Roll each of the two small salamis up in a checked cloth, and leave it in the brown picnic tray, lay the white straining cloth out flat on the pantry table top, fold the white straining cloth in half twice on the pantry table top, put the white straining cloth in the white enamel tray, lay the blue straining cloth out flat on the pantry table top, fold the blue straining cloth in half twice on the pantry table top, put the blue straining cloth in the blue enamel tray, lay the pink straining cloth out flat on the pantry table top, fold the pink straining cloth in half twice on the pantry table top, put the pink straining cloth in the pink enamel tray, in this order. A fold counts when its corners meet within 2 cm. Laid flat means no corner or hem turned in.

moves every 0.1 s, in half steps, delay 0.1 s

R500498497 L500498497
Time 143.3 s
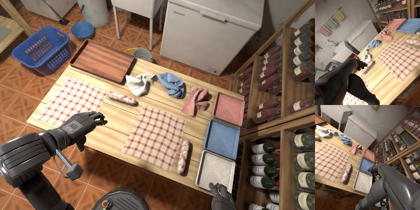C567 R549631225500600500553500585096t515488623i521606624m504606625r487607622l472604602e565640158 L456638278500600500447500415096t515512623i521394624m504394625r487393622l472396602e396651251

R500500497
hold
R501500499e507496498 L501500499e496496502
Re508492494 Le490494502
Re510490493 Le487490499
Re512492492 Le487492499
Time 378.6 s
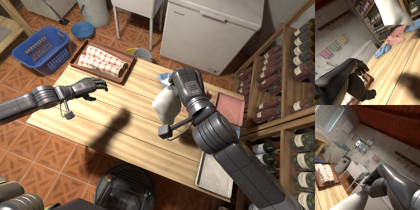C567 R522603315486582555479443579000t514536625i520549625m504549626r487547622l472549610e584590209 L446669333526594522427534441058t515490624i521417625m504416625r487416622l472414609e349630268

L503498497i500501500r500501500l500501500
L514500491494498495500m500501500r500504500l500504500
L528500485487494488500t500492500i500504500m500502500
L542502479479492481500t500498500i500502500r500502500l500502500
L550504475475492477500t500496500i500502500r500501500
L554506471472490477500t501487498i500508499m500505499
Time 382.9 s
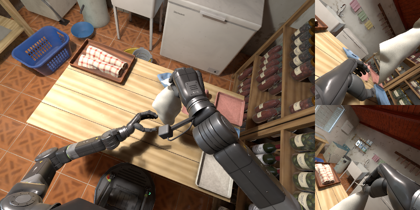C567 R522603315486582555479443579000t514536625i520549625m504549626r487547622l472549610e584590209 L515678301600501491491501400050t515486624i521421625m504421625r487420622l473418609e392701259

L551496489500488500500
L551498495500494500500e562514489
L549500497e555506496
L538500497e541502500
L524498498e527502500
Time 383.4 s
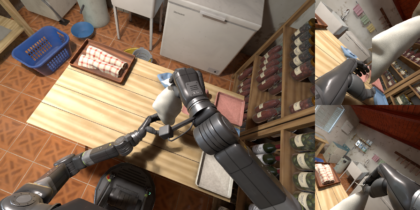C567 R522603314486582555479443579000t514536625i520549625m504549626r487547622l472549610e584590209 L528678300600501499499501400050t515486624i521421625m504421625r487420622l473418609e410708252

L511498500e513500501
Le506500500
hold
hold
hold
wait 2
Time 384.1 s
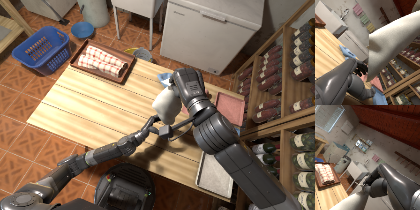C567 R522603314486582555479443579000t514536625i520549625m504549626r487547622l472549610e584590209 L531678300600501499499501400050t515486624i521421625m504421625r487420622l473418609e414708252

L496498499
hold
hold
L497498500
hold
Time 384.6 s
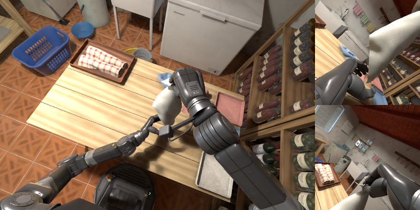C567 R522603314486582555479443579000t514536625i520549625m504549626r487547622l472549610e585590209 L530678300600501499499501400050t515486624i521421625m504421625r487420622l473418609e413708252

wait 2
Lt500495500i500505500m500505500r500505500l500505500
hold
Lt500495500i500505500m500505500r500505500l500505500
Lt500496500i500505500m500505500r500505500l500505500
Lt500496500i500505500m500505500r500505500l500505500
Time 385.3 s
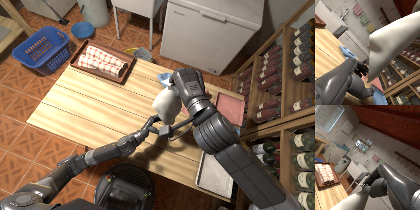C567 R522603314486582555479443579000t514536625i520549625m504549626r487547622l472549610e584590209 L530678300600501499499501400041t515481624i521425625m504425625r487424622l473423609e413708252

Li500504500m500505500r500505500l500505500
Lt500496500i500504500m500505500r500505500l500505500
Lt500496500i500504500m500505500r500505500l500505500
Lt500496500i500504500m500505500r500505500l500505500
Lt500496500i500505500m500505500r500505500l500505500
